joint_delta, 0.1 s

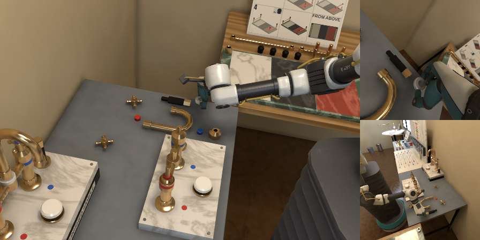R joints -13 44 85 6 -74 97, 292 -609 37, 0 0 -100, 1 -100 0, 20, tips 16 23 107, 17 70 108, 6 44 64, -10 42 57, -22 41 52. Torso joints 449. Base. Camera 531 430 938, -12 -72 -69, -99 8 8

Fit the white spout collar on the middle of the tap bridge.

R499515558511470473485t500502499i500496499m500500501r500500500l501500500 B500500500
